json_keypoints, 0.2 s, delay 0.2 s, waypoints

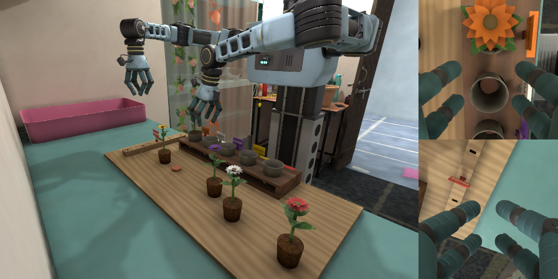R 490 -367 238, 0 0 -100, 42 -91 0, 13, tips 19 -15 131, 19 15 131, -19 14 131, -19 -14 131. L 370 -123 153, 1 -23 -97, -100 0 -1, 48, tips 19 32 131, 19 -32 131, -19 -32 131, -19 32 131. Base. Camera 869 454 368, -63 -69 -36, -74 67 0
{"right": {"points": [490.1, -367.5, 357.9, 482.9, -352.0, 238.0, 496.8, -382.0, 237.9], "thumb": [18.5, -14.5, 131.2], "index": [18.6, 14.7, 131.3], "middle": [-18.6, 14.4, 130.7], "ring": [-18.6, -14.4, 131.0]}, "left": {"points": [369.1, -95.4, 269.7, 336.5, -122.9, 152.5, 404.1, -122.8, 153.2], "thumb": [18.6, 32.0, 131.3], "index": [18.6, -31.8, 130.9], "middle": [-18.6, -32.0, 130.8], "ring": [-18.6, 31.9, 130.8]}, "base": [0.0, 0.0, 0.000]}

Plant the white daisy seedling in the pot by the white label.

{"right": {"points": [490.1, -368.0, 357.5, 482.8, -352.5, 237.6, 497.0, -382.9, 237.5], "thumb": [18.5, -14.9, 131.7], "index": [18.6, 15.7, 131.3], "ring": [-18.6, -15.1, 130.9]}, "left": {"points": [394.3, -23.7, 305.3, 366.1, -57.2, 188.4, 433.6, -48.0, 189.4], "thumb": [18.6, 32.3, 130.9], "index": [18.6, -32.3, 130.9], "middle": [-18.6, -32.3, 130.8], "ring": [-18.6, 32.1, 130.8]}, "base": [-0.6, 0.0, 0.000]}
